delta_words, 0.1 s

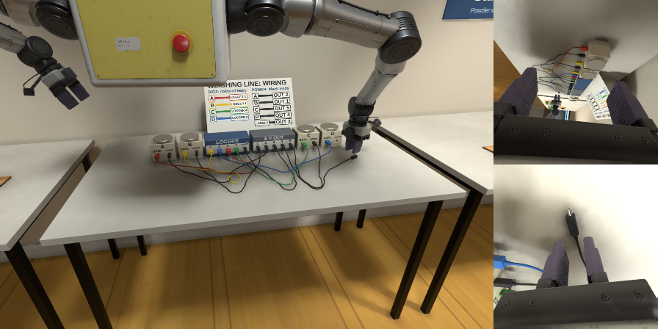R 422 478 1033, -1 100 0, 53 0 -85, 24. L -575 241 940, 47 88 7, -15 0 99, 94. Base. Camera 1270, -1 47 88, 100 2 0

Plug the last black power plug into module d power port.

R right 3 down 8 away 2 ccw 1 B500500500
